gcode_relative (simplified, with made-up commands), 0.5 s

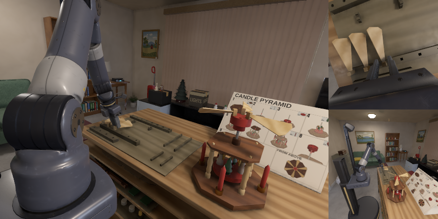R 447 295 936, 32 -1 -95, 0 -100 1, 26. Base. Camera -52 -377 1287, 77 57 -30, 61 -79 7

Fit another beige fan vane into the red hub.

G91 G1 X0.3 Y-0.2 Z-1.8 A0.2 B-0.3 C0.0 S9.3
